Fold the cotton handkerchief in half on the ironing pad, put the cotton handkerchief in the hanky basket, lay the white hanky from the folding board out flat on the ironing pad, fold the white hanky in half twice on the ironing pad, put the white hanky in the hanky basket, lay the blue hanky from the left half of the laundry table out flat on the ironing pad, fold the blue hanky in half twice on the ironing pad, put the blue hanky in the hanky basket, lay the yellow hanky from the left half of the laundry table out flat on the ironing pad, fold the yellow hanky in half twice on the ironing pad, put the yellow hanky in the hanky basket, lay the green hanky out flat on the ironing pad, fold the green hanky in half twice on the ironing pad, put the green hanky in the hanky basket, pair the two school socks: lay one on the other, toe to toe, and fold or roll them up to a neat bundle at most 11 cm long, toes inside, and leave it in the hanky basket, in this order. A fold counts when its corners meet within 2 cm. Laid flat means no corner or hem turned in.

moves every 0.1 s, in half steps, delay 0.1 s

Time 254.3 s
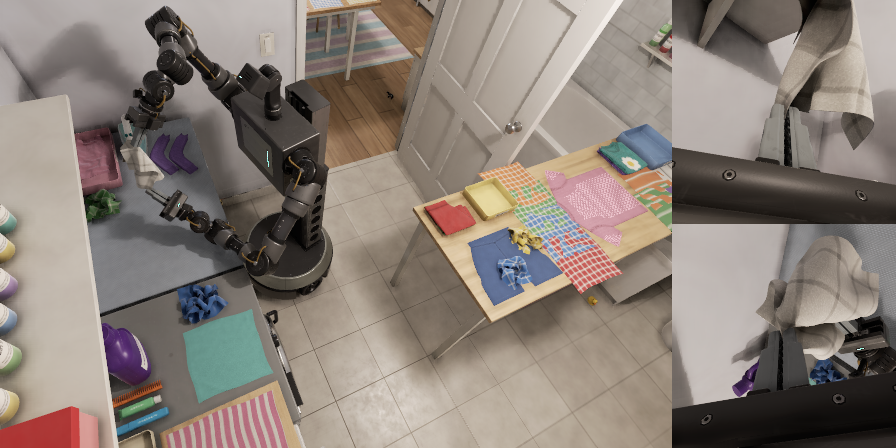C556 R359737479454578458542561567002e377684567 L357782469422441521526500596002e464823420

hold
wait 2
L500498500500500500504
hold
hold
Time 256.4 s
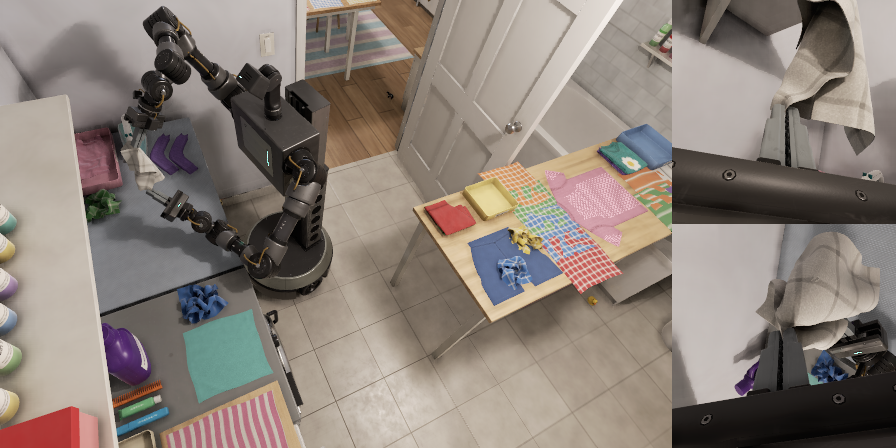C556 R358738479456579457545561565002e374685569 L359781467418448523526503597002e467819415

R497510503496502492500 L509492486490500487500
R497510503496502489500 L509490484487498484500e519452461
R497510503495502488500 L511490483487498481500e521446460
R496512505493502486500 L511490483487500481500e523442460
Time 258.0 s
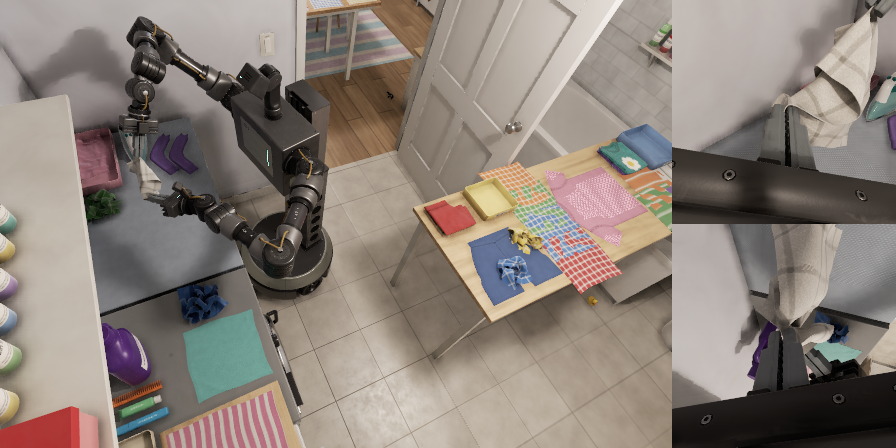C556 R355753481488581442574546549002e350703581 L368770451406520527532528591002e483758392

R504540493490504478500 L512474486479498466500
R504540493490504478500 L510476488477498468500
R505542491491504479500 L510476488477498468500
R505540491491504479500 L510476488477496468500
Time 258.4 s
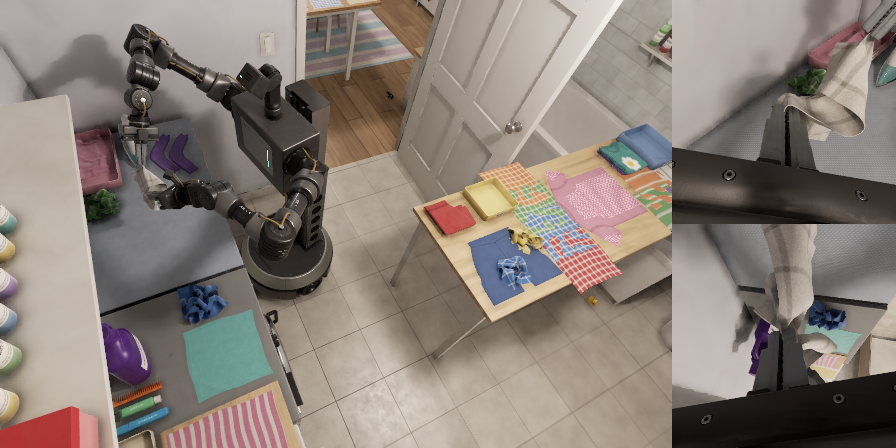C556 R356762479498578437581538544002e343712583 L371765448413544521537534586002e481737397

R507538488490504478500 L512476489479496466500
R509536486490504478500 L511480491479496466500
R510534485491504479500 L508482494477498468500
R510530482490504481500 L507486495479498469500e468432557
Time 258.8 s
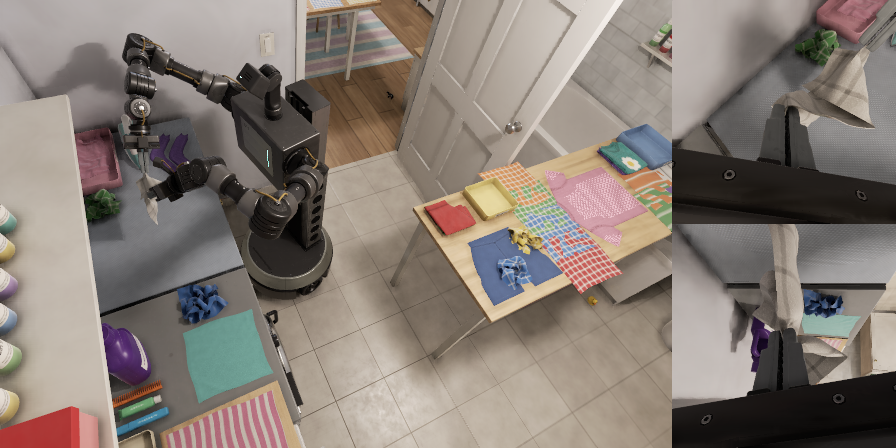C556 R358771476509572431588527539002e336724584 L373760446427568509544538581002e475718408

R511526481491502482500 L507486495481498473500e471440556
R513524482491502482500 L504488495482498475500e471450554
R511522483492504485500 L504490495484498476500
R510524482492504485500 L504490495484498476500
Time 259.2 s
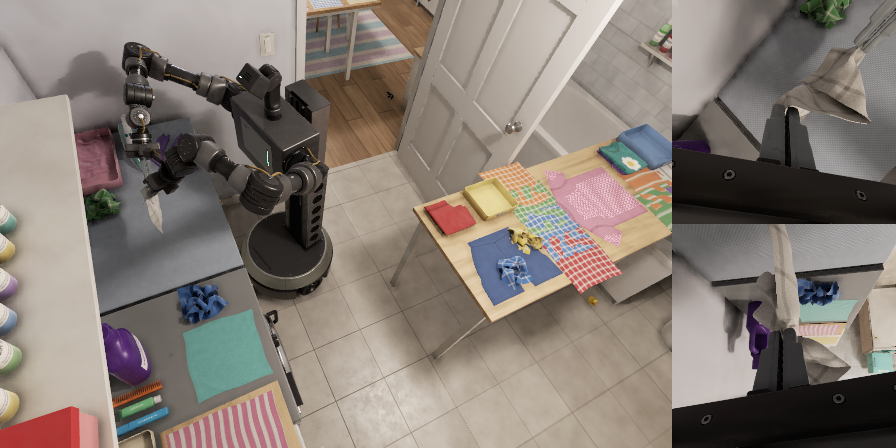C556 R360776472516566427592517535002e333732584 L374757445441581498551539577002e468707419

R509522484493502484500 L504490498484498479500e474456559
R509520486494502485500 L504490498485498480500e480454564
R509516489495502488500 L504490498487498481500e481460560
R509516489493502489500 L504490498489498483500e481468557
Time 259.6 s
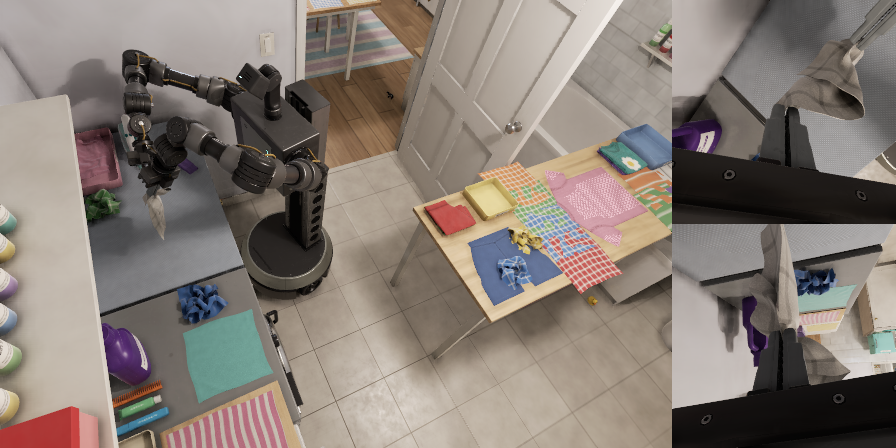C556 R362781469521561423594509533002e331738583 L375755444454588488556539573002e464698431

R507514488495502491500 L504492498489500485500e483472551
R506512490495502491500 L504494495490500487500e487476547
R505510491496502492500 L503494497492498488500
R504510493497502495500 L503494497493498489500e489484541
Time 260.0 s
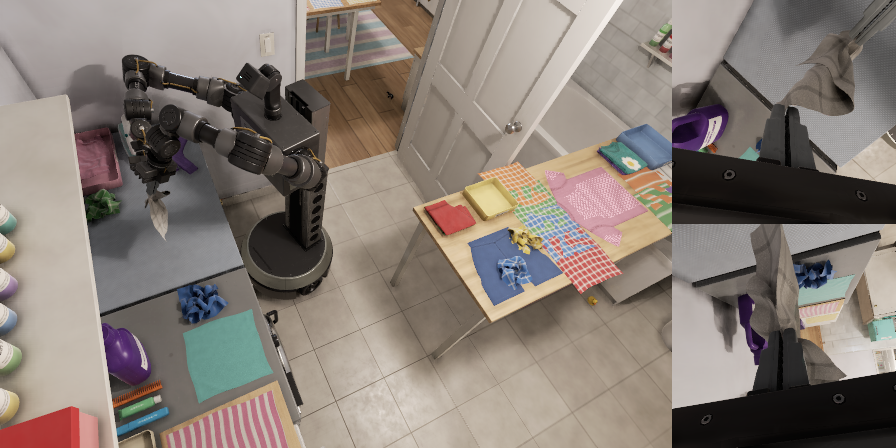C556 R363784467524556421595504531002e330743582 L376754443464591481559538571002e461693441

R502508494497500495500 L503496500494500492500
R504506495497500495500 L503494500495500493500e496488530
R504504495 L501496498497500495500e495490525
L501498498497500497500
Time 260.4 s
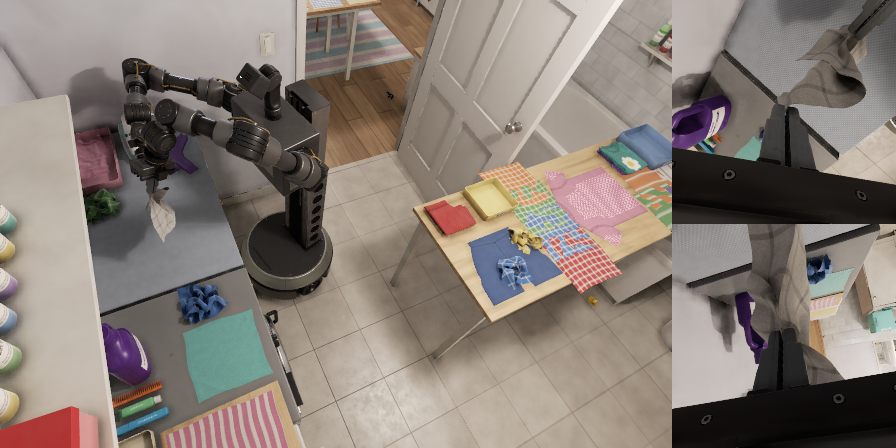C556 R364785466525553419595501531002e329746582 L376753443469592477561537570002e459691447

R501502498500500497500 L501500498497500497500
R501502498
R501502498 L500498500
R501500498500500500532
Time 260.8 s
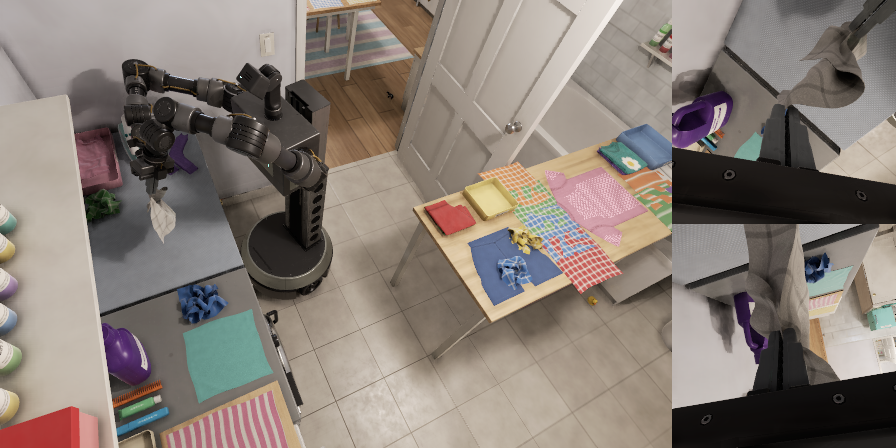C556 R364786465526553419595500531002e329746582 L376753443471593476562537569002e459690449

hold
hold
hold
hold
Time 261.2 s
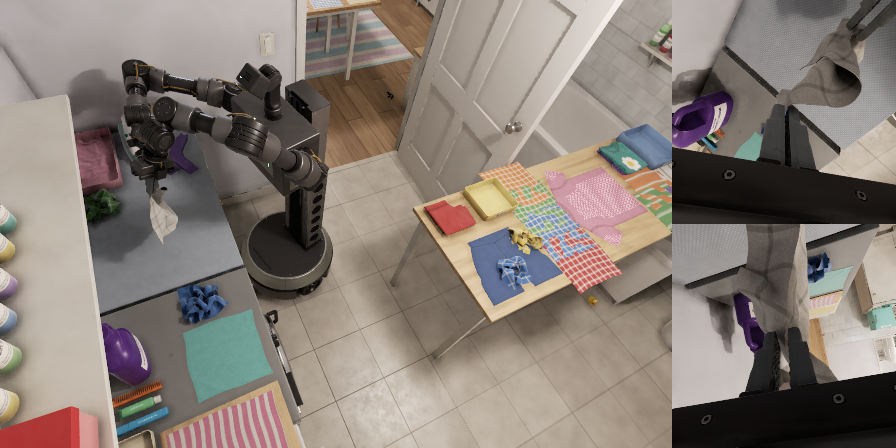C556 R364786465526553419595500531017e329746582 L376752443471593476562537569002e459690449

hold
hold
R500502503497500500500
R500506506496500499500e499504510
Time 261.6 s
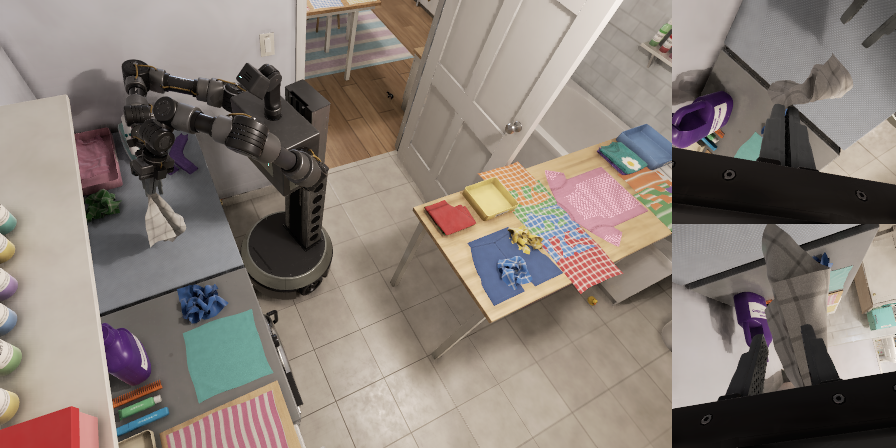C556 R364786465526553419595500531034e329746582 L376752443471593476562537569002e459690449

R497514513491500498500
R496522520485498496500
R494534529478496492500
R492542535473496488500
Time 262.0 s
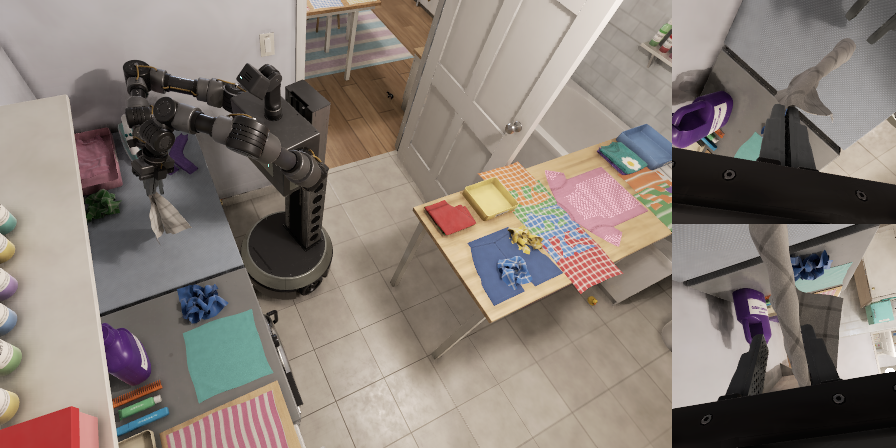C556 R364788467527548416595500531034e328751586 L376752443471593476562537569002e459691449

R491546539471496488500
R492546540471496488500
R494538535474496491500
R497530526480498493500
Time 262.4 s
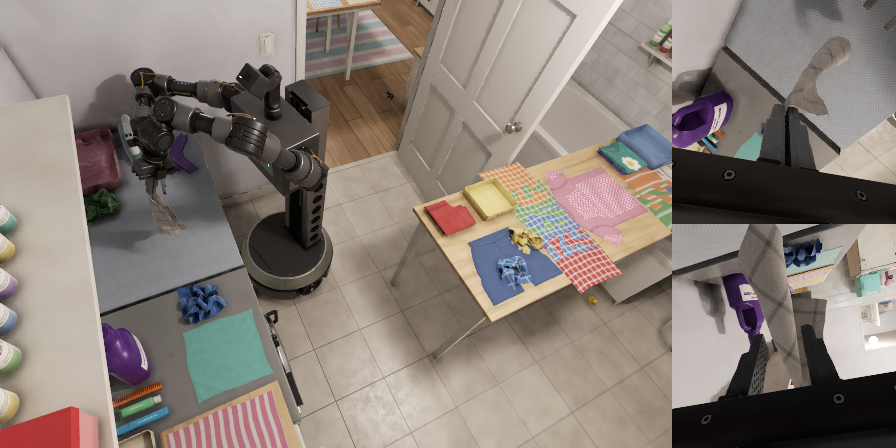C556 R362798476533526409594500534034e329772602 L376752443471593476562537569002e459691449

R497518516488498495500
R499510507494498498500
hold
hold
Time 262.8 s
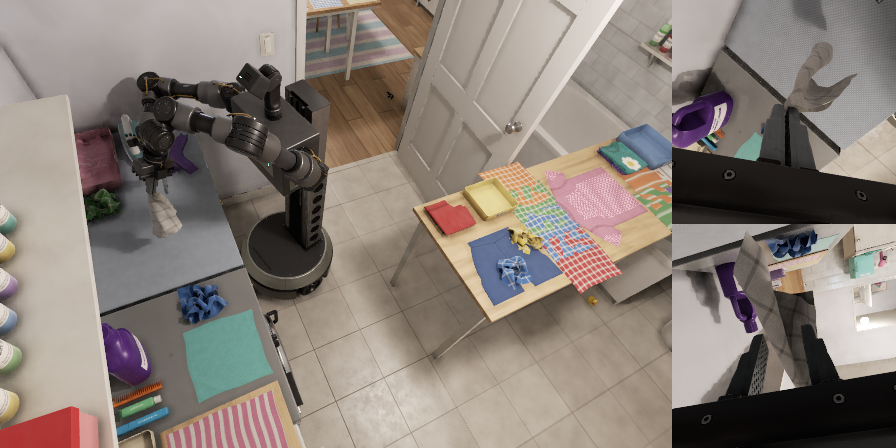C556 R361802479535518408594500535034e330776605 L376752443471593476562537569002e459691449

hold
hold
hold
R500500500
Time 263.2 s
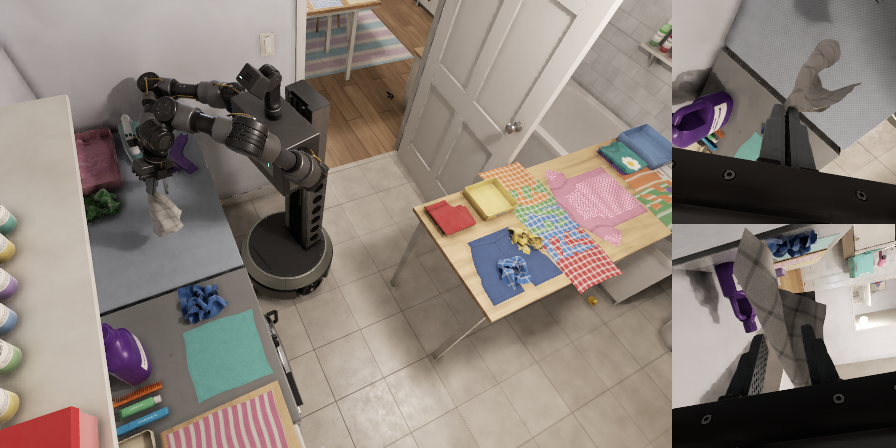C556 R361802479535518408593500535034e330776605 L376752443471593476562537569002e459691449

hold
hold
hold
hold
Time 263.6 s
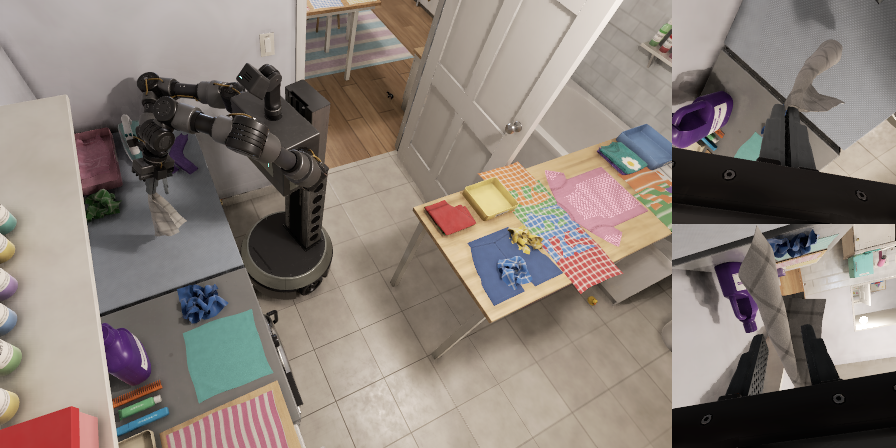C556 R361802479535518408593500536034e330776605 L376752443471593476562537569002e459691449

hold
hold
hold
hold
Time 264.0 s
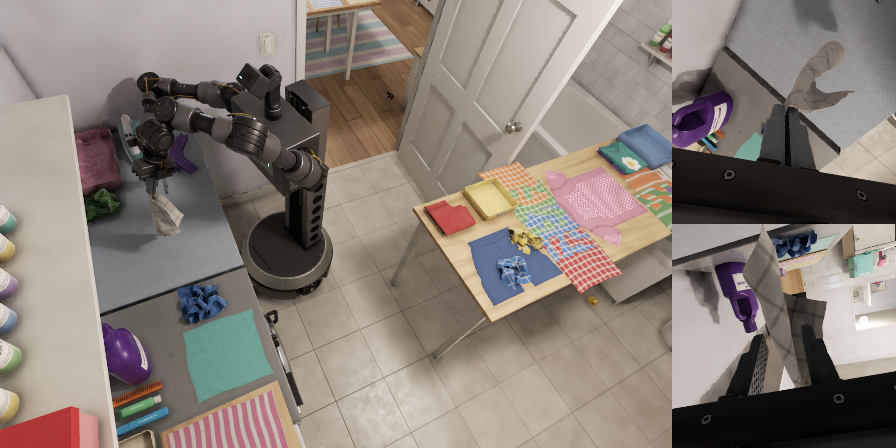C556 R361802479535518408593500536034e330776605 L376752443471593476562537569002e459691449

hold
hold
hold
hold
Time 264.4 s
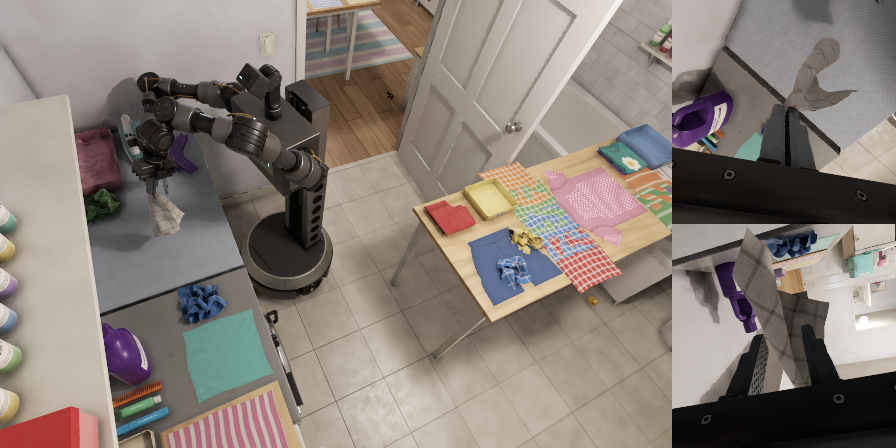C556 R361802479535518408593500536034e330776605 L376752443471593476562537569002e459691449

hold
hold
hold
hold
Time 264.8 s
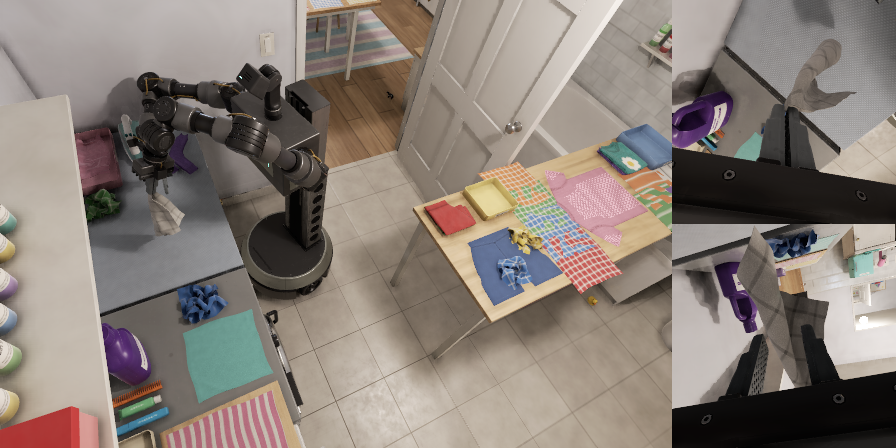C556 R361802479535518408593500536034e330776605 L376752443471593476562537569002e459691449

hold
hold
hold
hold
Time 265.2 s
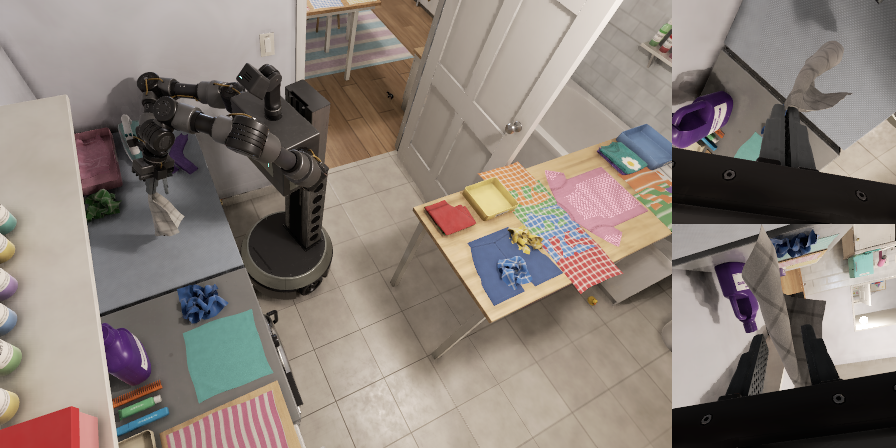C556 R361802479535518408593500536034e330776605 L376752443471593476562537569002e459691449

hold
hold
hold
hold
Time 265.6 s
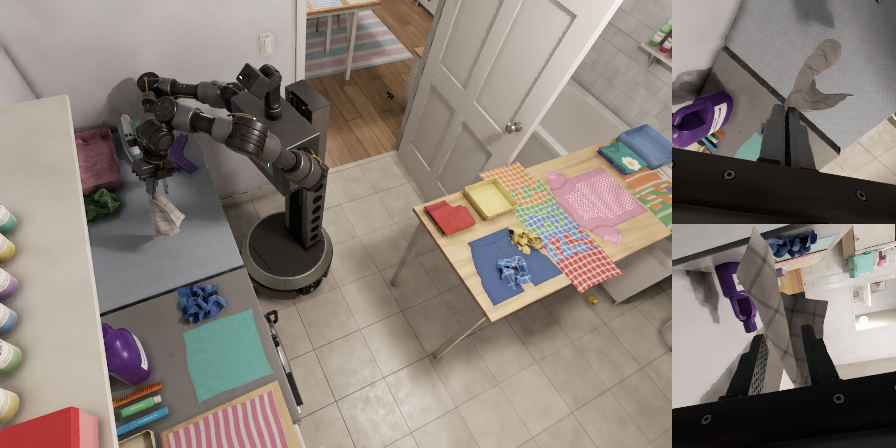C556 R361802479535518408593500536034e330776605 L376752443471593476562537569002e459691449

hold
hold
hold
hold
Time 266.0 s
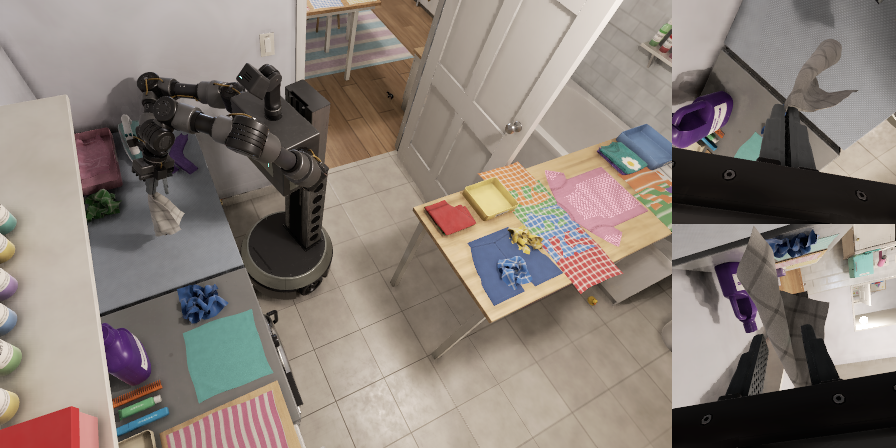C556 R361802479535518408593500536034e330776605 L376752443471593476562537569002e459691449

hold
hold
hold
hold
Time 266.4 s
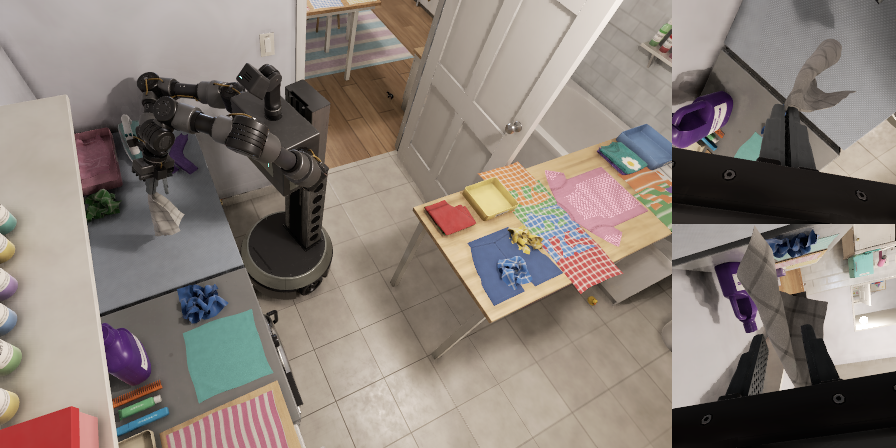C556 R361802479535518408593500536034e330776605 L376752443471593476562537569002e459691449

hold
hold
hold
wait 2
L500500500500498500500
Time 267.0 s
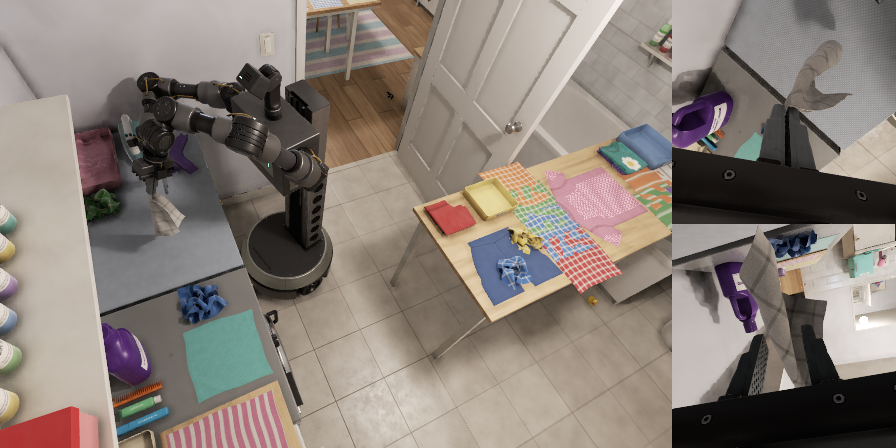C556 R361802479535518408593500536034e330776605 L376752443471593476562537569002e459691449

R501500498500502500500 L498500499502496501500
R501502498 L498502499502494501500
R503502497498502499500 L497502497503492503500
R504502495498504499500 L496502499503488503500
